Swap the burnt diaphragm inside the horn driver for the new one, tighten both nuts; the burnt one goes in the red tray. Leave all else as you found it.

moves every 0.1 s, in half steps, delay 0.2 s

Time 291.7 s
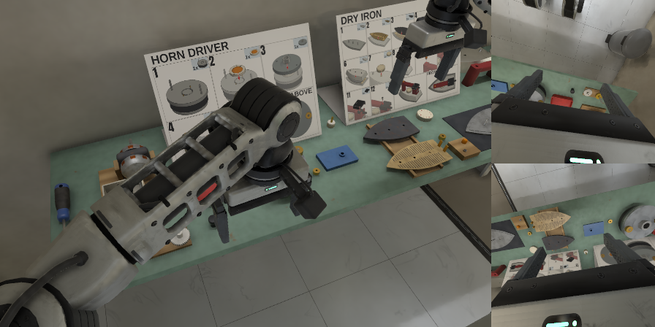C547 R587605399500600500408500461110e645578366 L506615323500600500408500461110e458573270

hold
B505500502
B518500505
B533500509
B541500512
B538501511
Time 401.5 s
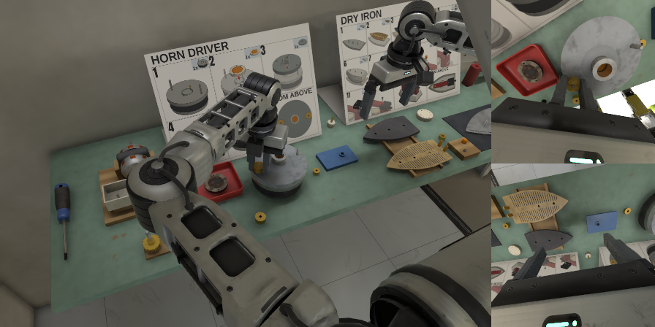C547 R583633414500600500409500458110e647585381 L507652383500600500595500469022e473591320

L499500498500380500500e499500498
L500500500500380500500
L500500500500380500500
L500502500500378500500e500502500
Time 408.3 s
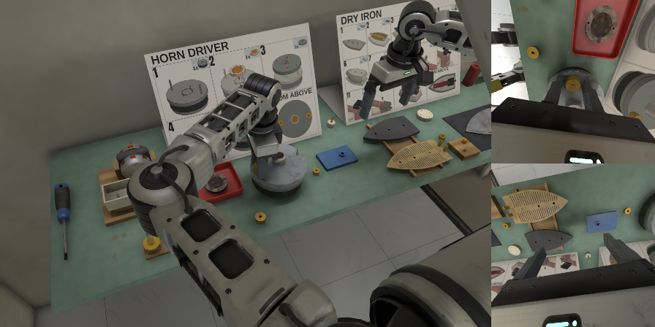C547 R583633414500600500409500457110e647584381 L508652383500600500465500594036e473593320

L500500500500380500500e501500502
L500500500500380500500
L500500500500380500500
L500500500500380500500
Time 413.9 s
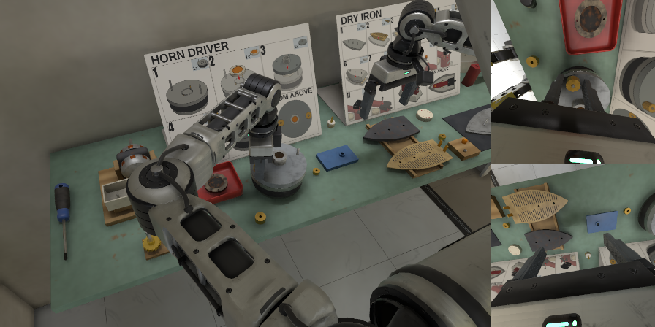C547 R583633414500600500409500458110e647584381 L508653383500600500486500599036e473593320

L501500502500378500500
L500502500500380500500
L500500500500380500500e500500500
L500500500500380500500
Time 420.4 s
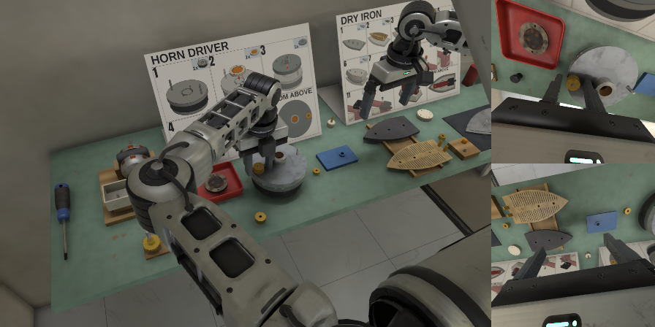C547 R583633414500600500409500458110e647585381 L507651383500600500591500541040e473592320

L500460483500460500505
L501466464500426500500e477480480
L501480452500406500500e470486473
L501492449500400500497e471492469
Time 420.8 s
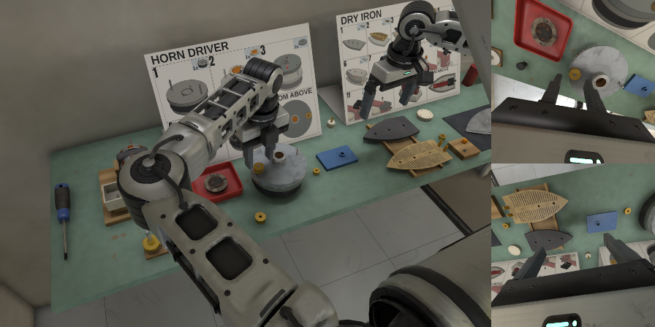C547 R583633414500600500409500458110e647585381 L507643380500600500582500558045e472588319

L503502450499398498500e473502470
L504502452499396498500e477500472
L504510452499396498500
L502518456500396500500
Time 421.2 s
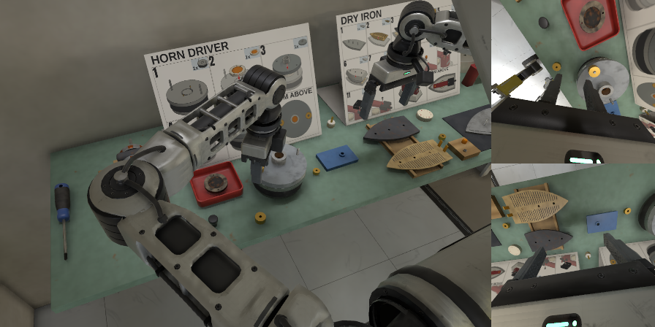C547 R583633414500600500409500458110e647585381 L508641370500600501522499598042e465586312

L501528464498396501500
L501538472497396500500
L501550482499396498500e494522489
L500556490500400500500e499524496
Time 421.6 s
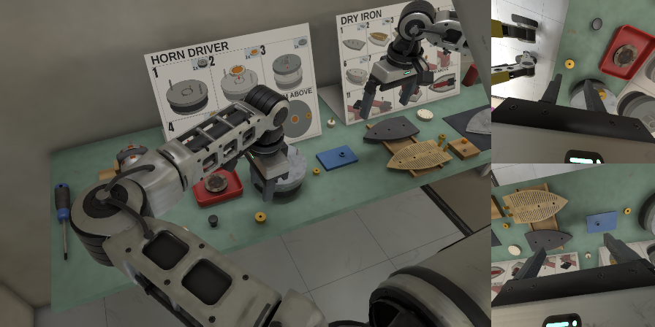C547 R583633414500600500409500458110e647585381 L508645361499600500448499585042e461588307

L499556496500420500500e502526499
L502552499500446500500e502528499
L498528501500472500500e503516500
L500510500e499502498
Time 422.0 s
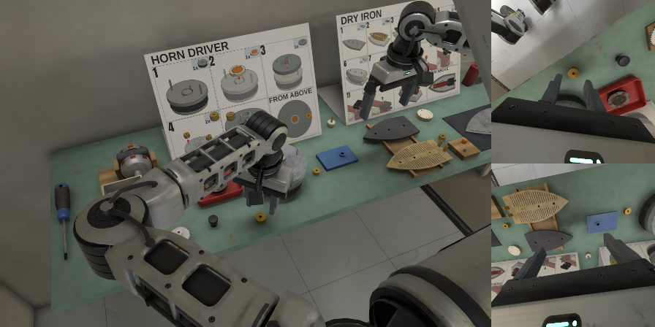C547 R583633414500600500409500457110e647585381 L508657359500600500407500536042e461594306

hold
L500500500500500500500
L500502500
L500518500
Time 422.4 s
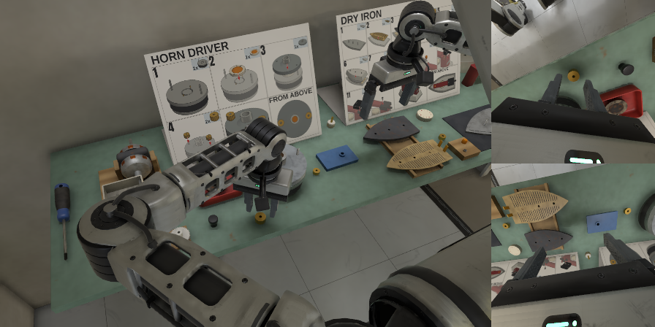C547 R583633414500600500409500458110e647585381 L508660359500600500404500529042e461596306

L499536498500502500500
L497540500
L498534501
L500522500
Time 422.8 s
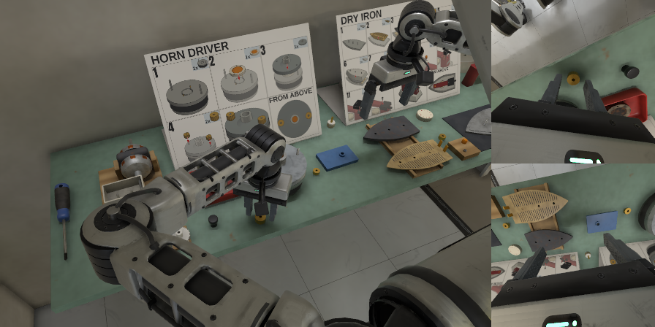C547 R583633414500600500409500458110e647585381 L508665359500600500404500529042e461597306

hold
L500502500
hold
L500500500500500500470
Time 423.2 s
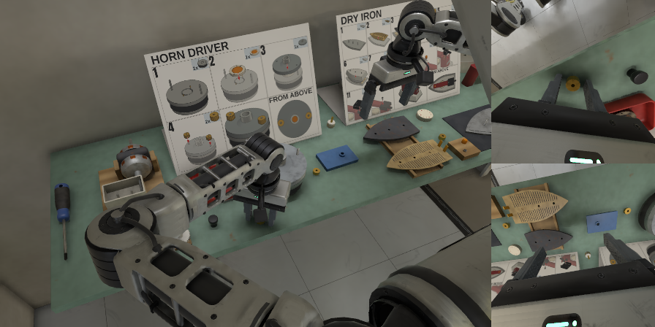C547 R583633414500600500409500457110e647585381 L508669359500600500404500529042e462600306

hold
hold
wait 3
L500474500
L500446500500494500500
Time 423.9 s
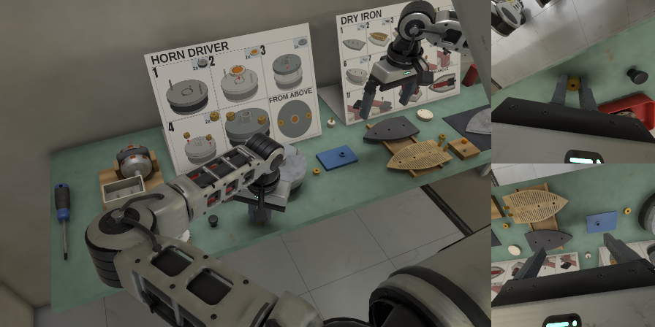C547 R583633414500600500409500457110e647585381 L508669359500600500404500529022e462600306

L501420502502460499500
L502406503500424500500e497460502
L510410517500402500500e509460518
L523426533500394500500e520462533
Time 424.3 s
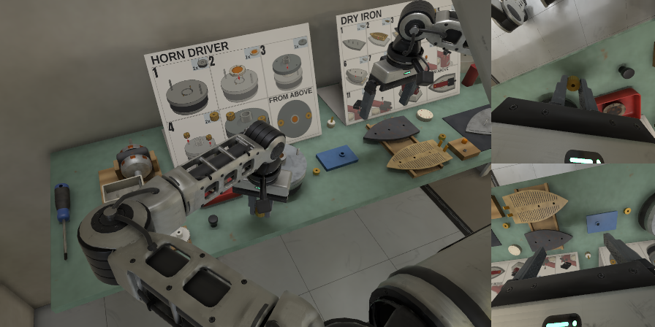C547 R583633414500600500409500457110e647585381 L508659359500600500402500518022e460596305

L530452550499390498500
L536472561499390498500
L541488567500390500500
L543498567501390502500
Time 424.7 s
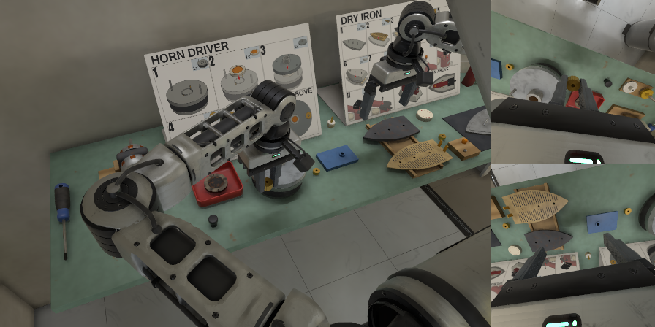C547 R583633414500600500409500458110e647586381 L512643366500600500416500445022e464589311

L545500569503388500500
L544500572503390500500e566494548
L545500576502392499500
L548502577502400499500
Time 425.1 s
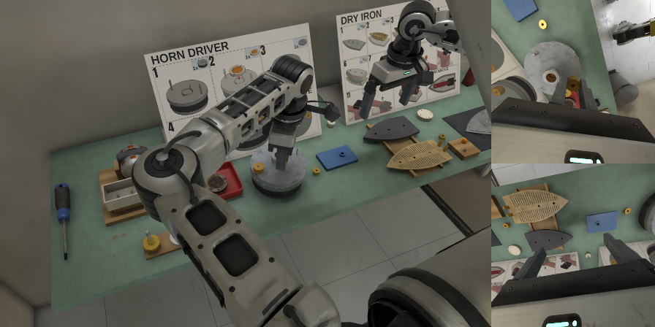C547 R583633414500600500409500458110e647586381 L521641380500600499483499401022e477589323

L536520558503430500500
L521532534501460502500
L505526514501482502500
L501510504
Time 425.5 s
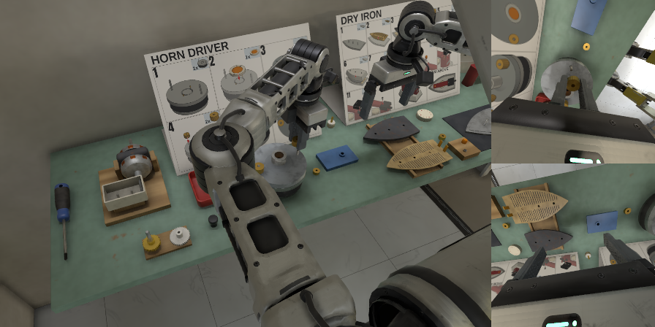C547 R583633414500600500409500458110e647585381 L530642395500600500549499413022e494589333

hold
L500500500
hold
L502502499
L502504499
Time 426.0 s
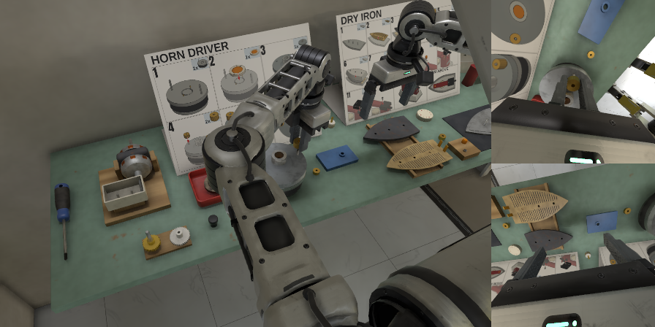C547 R583633414500600500409500457110e647585381 L531646397500600500556500417022e496590333

L500508500
L500510500
L500510500
L500510500
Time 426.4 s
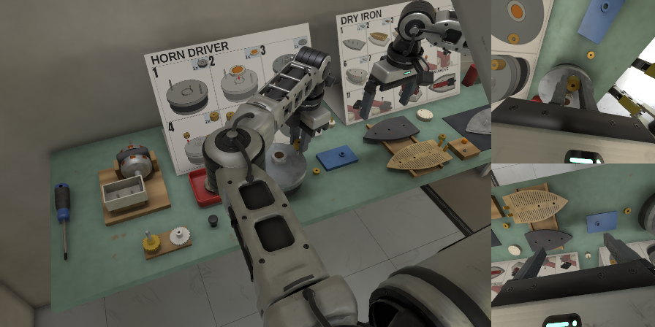C547 R583633414500600500409500457110e647585381 L531647396500600500556500417022e496591333

L500510500
L500510500
L500510500
L500510500
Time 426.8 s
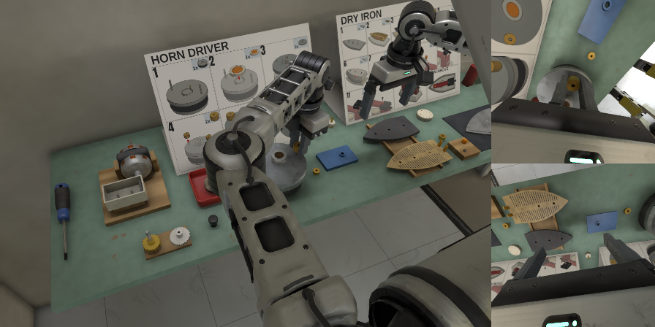C547 R583633414500600500409500458110e647585381 L531649396500600500556500417022e496592333

L500510500
L500510500
L500506500502500499500
L500500500500500500500
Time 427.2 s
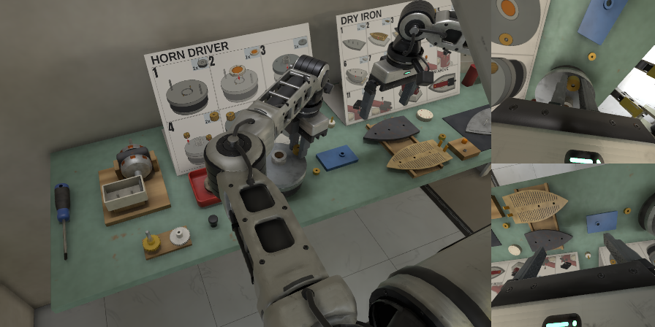C547 R583633414500600500409500458110e647585381 L531651396500600500556500417022e497593333

hold
hold
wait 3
L501502502500548500500
L501502502500598500500
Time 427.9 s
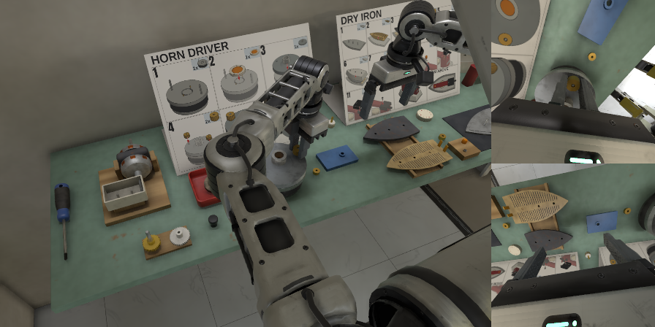C547 R583633414500600500409500457110e647585381 L531651396500600500556500417022e497594333

L501502502502616499500
L500502500500618500500e496494498
L500502500500618500500
L500502500500618500500
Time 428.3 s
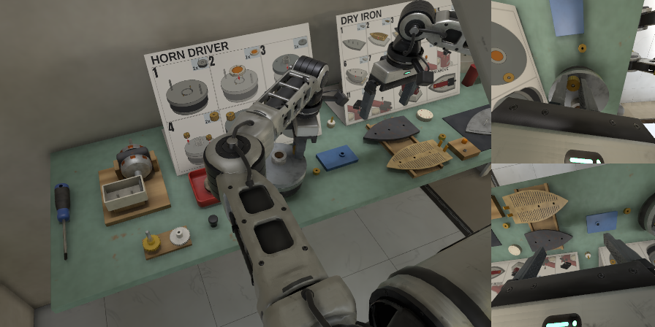C547 R583633414500600500409500457110e647585381 L531651396500600500493500400022e497594333

L500502500500618500500
L500502503500616500500e502498499
L500502503500616500500
L500504503500618500500
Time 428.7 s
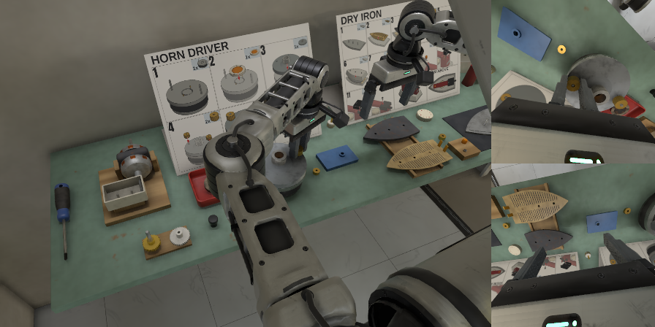C547 R583633414500600500409500458110e647585381 L531651396500600500419500441022e496594333

L500504503500618500500e501494502
L500504503500618500500
L500504503500618500500
L500504503500618500500
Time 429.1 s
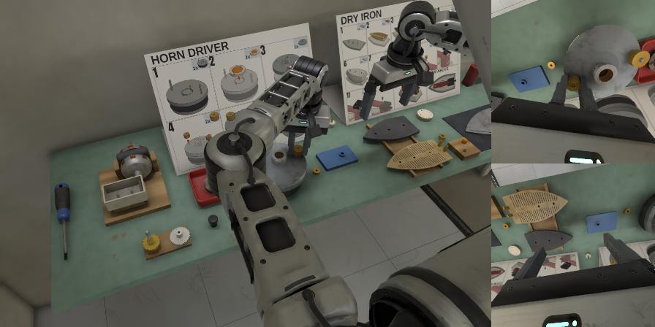C547 R583633414500600500409500457110e647585381 L532651396500600500403500523022e497593333

L500504503500618500500
L500504503500616500500e503496500
L501504502500616500500
L501504502502618499500
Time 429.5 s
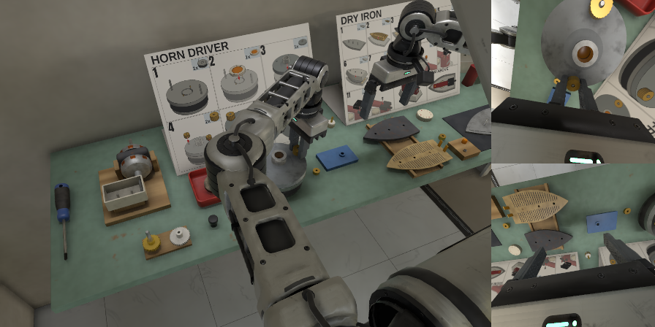C547 R583633414500600500409500458110e647585381 L532652396500600500455500589022e497593333

L501504502500618500500
L501504502500618500500e501496502
L501504502502618499500
L501504502500618500500
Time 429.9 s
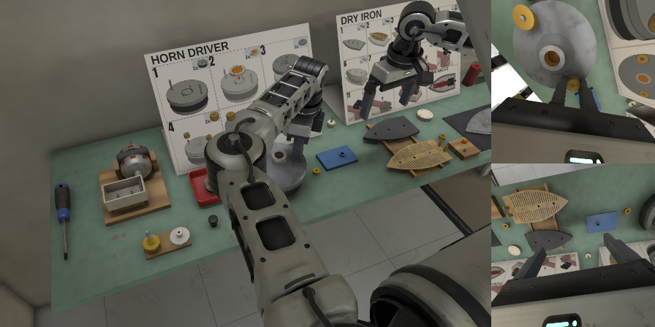C547 R583633414500600500409500457110e647584381 L531652396500600500539500592022e497593333

L501504502500618500500
L501504502502618499500e497498500
L501504502500618500500
L501504502500610500500
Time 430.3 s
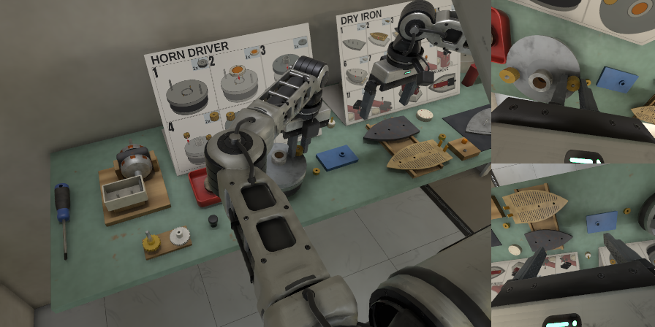C547 R583633414500600500409500458110e647585381 L531652396500600500595500530022e497592333

L501504502502568499500
L501504502500526500500
hold
hold
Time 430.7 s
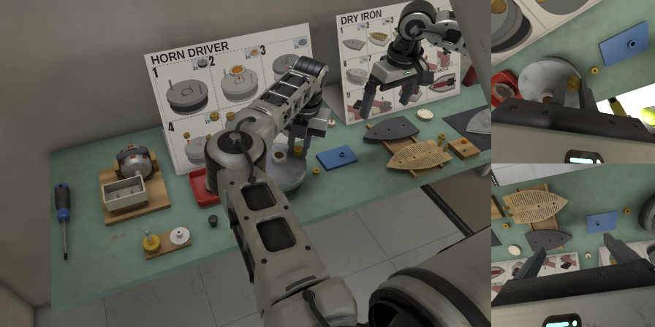C547 R583633414500600500409500458110e647585381 L531652396500600500595500468022e497592333

L500500500500500500500
hold
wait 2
L501502502500448500514
L501502502500400500500
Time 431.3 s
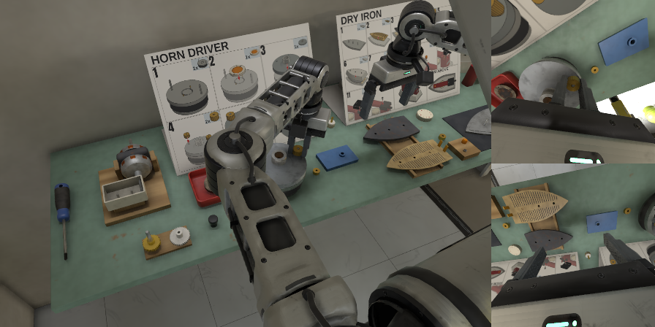C547 R583633414500600500409500457110e647585381 L531652396500600500594500466022e496592333

L501502502500380500500
L500500500500380500500e499500498
L500500500500380500500
L500500500500378500500e499498498
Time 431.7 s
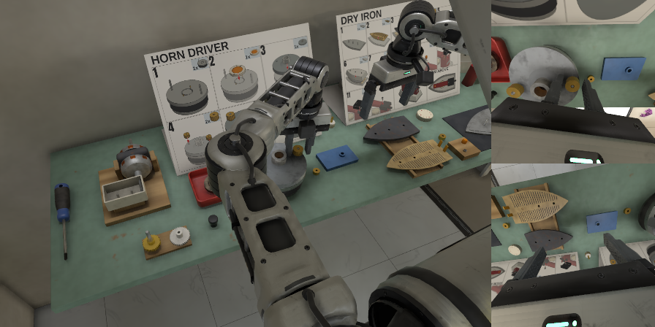C547 R583633414500600500409500457110e647585381 L532652397500600500597500524036e497593333

L500502500500378500500
L499500498500380500500
L499500498500380500500e497500500
L500500500500380500500
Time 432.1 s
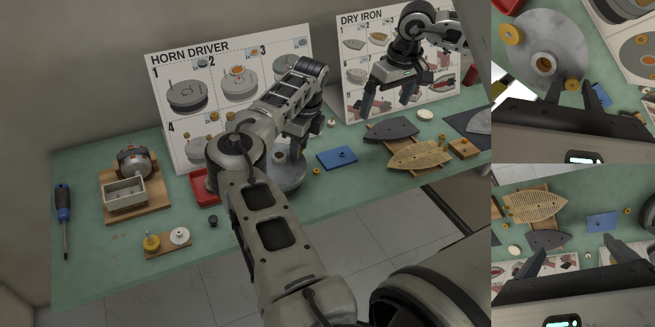C547 R583633414500600500409500457110e647585381 L532652397500600500542500591036e497593333

L500500500500378500500
L500500500499378498500e500500500
L500500500499380498500
L500500500500380500500
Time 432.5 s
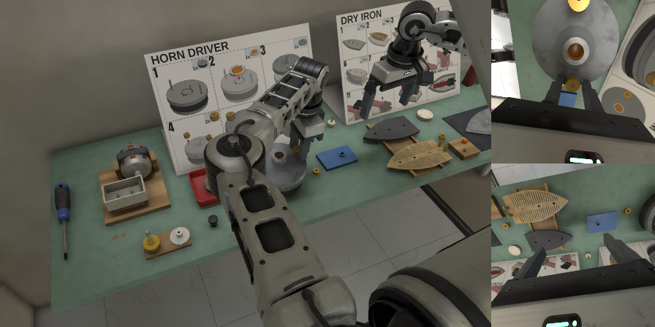C547 R583633414500600500409500458110e647585381 L532652396500600500456500590036e496594333

L502500499500380500500
L500500500500380500500e500498500
L498500501500378500500
L500500500500378500500
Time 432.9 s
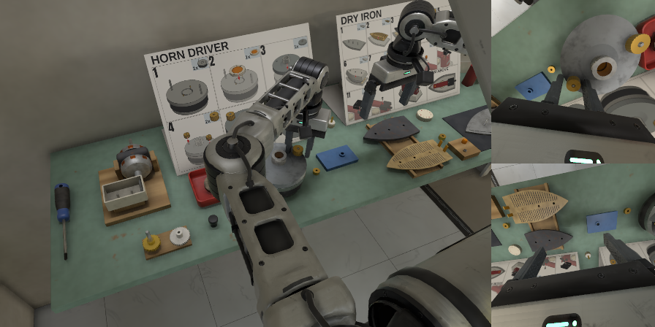C547 R583633414500600500409500458110e647585381 L532652396500600500403500523036e496594333

L502500499499380498500
L500500500500380500500e500498500
L498500501500380500500
L500500500500380500500
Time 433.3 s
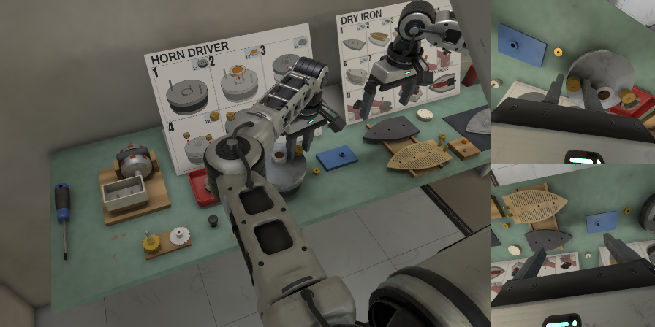C547 R583633414500600500409500457110e647585381 L532652397500600500421500438036e497595333

L500500500500378500500
L500500500500378500500e500500500
L500502500500380500500
L500500500500396500476
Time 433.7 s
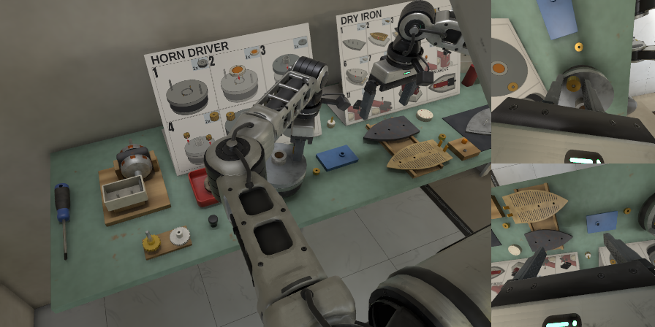C547 R583633414500600500409500457110e647585381 L531652397500600500499500400036e497596333

L502500499500478500500
L500500500500568500500
L500500500500612500500e496490498
L500500500500620500500
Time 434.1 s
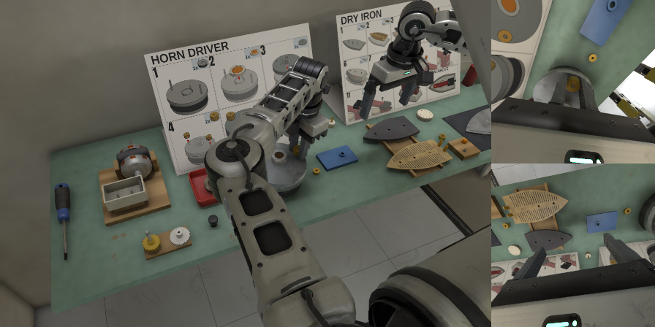C547 R583633414500600500409500457110e647585381 L531652396500600500555500417022e497596333

L500500500500622500500
L500500500500622500500
L500500500500620500500e500496500
L501500502500620500500
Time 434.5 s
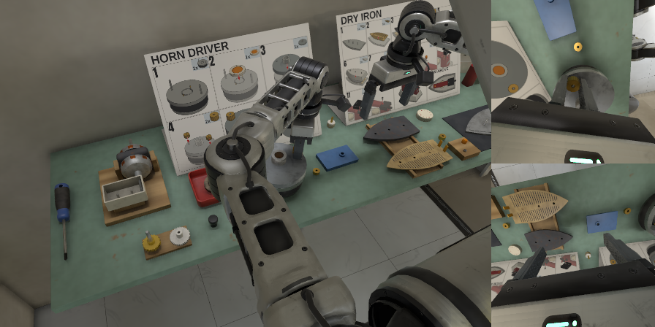C547 R583633414500600500409500458110e647585381 L531652396500600500473500404022e497595333

L501500502500622500500
L501500502500622500500e500496500
L501500502500620500500
L501500502500620500500
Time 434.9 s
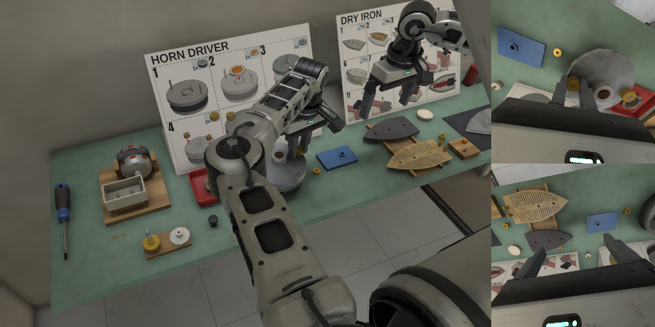C547 R583633414500600500409500457110e647585381 L531652396500600500408500460022e497595333

L501500502500622500500e499492498
L501500502500622500500
L501500502500620500500
L501500502502620499500
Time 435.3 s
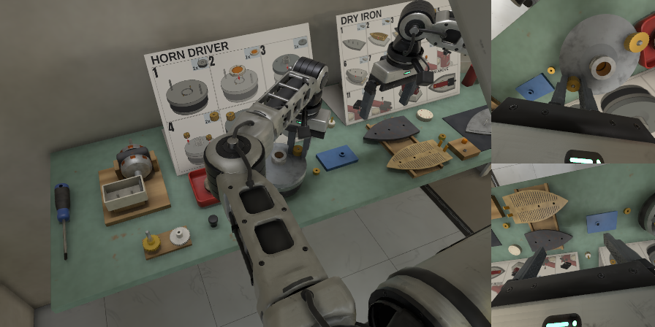C547 R583633414500600500409500458110e647585381 L531652396500600500411500546022e496594333

L501500502502622499500
L501500502500622500500e502496499
L501500502500620500500
L501502502500620500500
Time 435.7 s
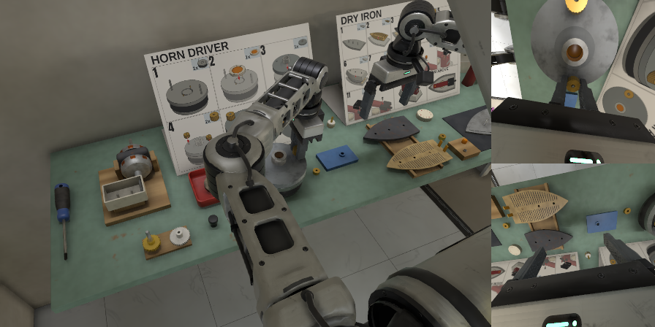C547 R583633414500600500409500458110e647585381 L531652396500600500480500598022e496594333

L501500502500622500500e500494500
L501500502502622499500
L501500502500620500500
L501500502500620500500
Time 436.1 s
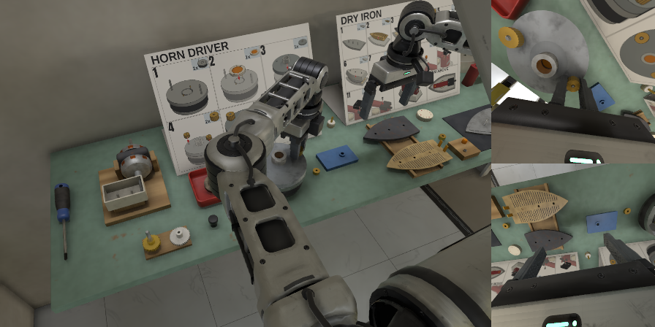C547 R583633414500600500409500457110e647585381 L531652396500600500564500577022e497593333

L501500502502622499500e496494498
L500502500502614499500
L500502500500572500500
hold
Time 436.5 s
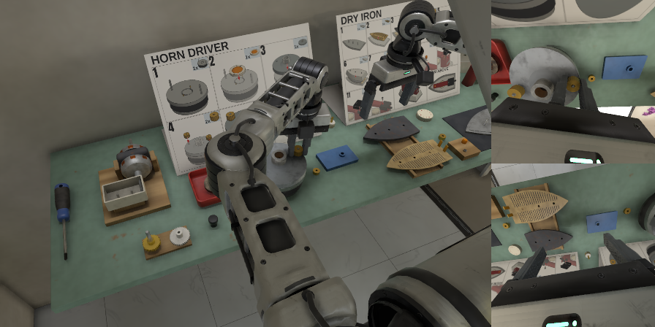C547 R583633414500600500409500457110e647586381 L531652396500600500600500498022e497593333

hold
hold
L500500500500450500515
L500500500500402500514
